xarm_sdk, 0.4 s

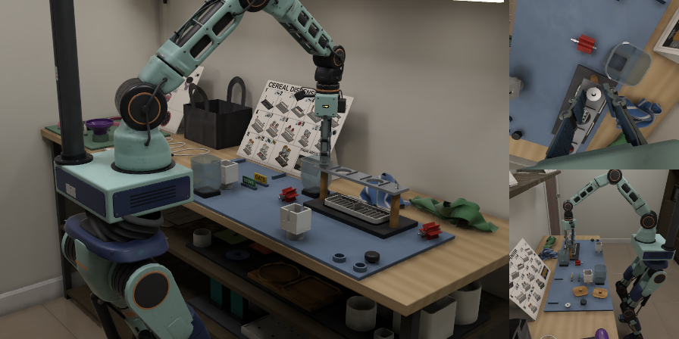R 576 -67 156, 0 0 -100, 78 63 0, 37. Base. Camera -706 -1271 669, 62 73 -30, 76 -64 1
arm.set_servo_cartesian([576.0, -66.9, 156.0, 180.0, 0.2, 128.8])
arm.set_gripper_position(231)
base.move(0.0, 0.0, 0.0)

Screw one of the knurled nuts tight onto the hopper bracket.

arm.set_servo_cartesian([576.3, -66.3, 155.9, 180.1, 0.2, 171.2])
base.move(0.0, -0.1, 0.0)
